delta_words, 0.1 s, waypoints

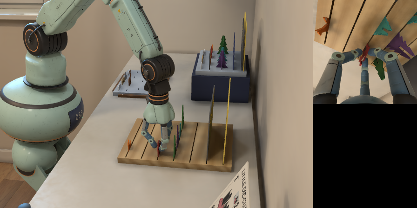R -6 659 1103, 0 100 0, 98 0 -18, 16, tips 0 -15 146, 14 8 146, -14 8 147. Base. Camera 712, -1 43 90, 100 3 0

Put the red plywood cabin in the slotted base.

R up 1 tipaway 0 close 11t500506500i495498500m505497500 B500500500
